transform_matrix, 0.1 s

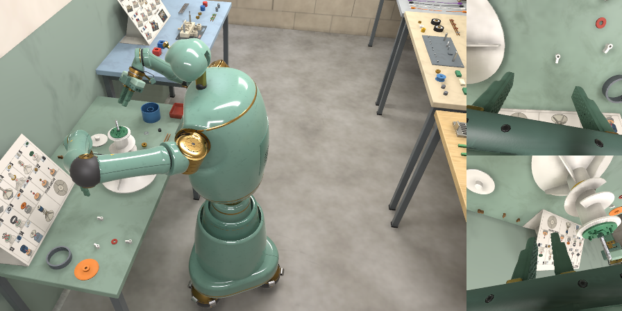R 495 -144 1009, 37 53 -76, -82 57 0, 20. L 485 227 893, -1 0 -100, 10 99 0, 84. Base. Camera -220 1119 1992, 13 -72 -69, -98 -19 0
right matrix: -0.435 -0.822 0.366 0.495 -0.628 0.569 0.531 -0.144 -0.645 0.001 -0.764 1.009; gripper: 0.020
left matrix: -0.995 0.102 -0.007 0.485 0.102 0.995 0.000 0.227 0.007 0.000 -1.000 0.893; gripper: 0.084
base: 0.000 0.000 0.000

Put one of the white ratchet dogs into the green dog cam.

right matrix: -0.435 -0.823 0.366 0.496 -0.628 0.569 0.531 -0.144 -0.645 0.001 -0.764 1.009
left matrix: -0.999 0.033 0.001 0.489 0.033 0.999 0.002 0.243 0.000 0.002 -1.000 0.853
